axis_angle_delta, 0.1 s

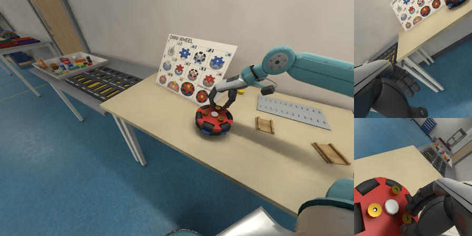R 481 -337 94, 2 1 -100, 77 64 3, 23, tips 14 28 124, 24 66 125, 7 66 125. L 363 361 173, 0 0 -100, -82 58 0, 31, tips 15 -24 125, 24 -70 126, 6 -70 125. Base. Head -23 44. Camera 194 -32 398, 66 -27 -70, -38 -92 0

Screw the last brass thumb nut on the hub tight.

right position: 0.1 0.0 -0.4; rotation: 0.03 -0.01 1.00 15.5; gripper: 2.6; thumb: 0.0 -0.1 0.0; index: 0.0 0.1 0.0; middle: 0.0 0.1 0.0
left position: 0.0 0.0 0.0; gripper: 3.1; thumb: 0.0 0.0 0.0; middle: 0.0 0.1 0.0
base: 0.0 0.0 0.0
head: 0.2 0.0
